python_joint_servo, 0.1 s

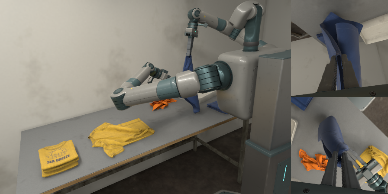R joints 109 21 -72 92 -66 102 -134, 547 -15 445, -3 20 -98, -55 81 19, 10. L joints 66 49 -60 111 116 -60 -44, 548 71 252, -7 -85 -53, 100 -8 0, 13. Torso joints 702. Base. Camera -599 823 665, 86 -37 -34, -42 -90 -8
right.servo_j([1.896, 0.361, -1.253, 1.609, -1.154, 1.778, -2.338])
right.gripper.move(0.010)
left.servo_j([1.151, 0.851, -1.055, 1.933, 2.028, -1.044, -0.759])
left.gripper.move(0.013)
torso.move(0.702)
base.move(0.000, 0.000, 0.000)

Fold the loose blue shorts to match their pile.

right.gripper.move(0.006)
left.servo_j([1.155, 0.852, -1.057, 1.936, 2.023, -1.047, -0.755])
left.gripper.move(0.010)
base.move(0.000, 0.000, -0.001)
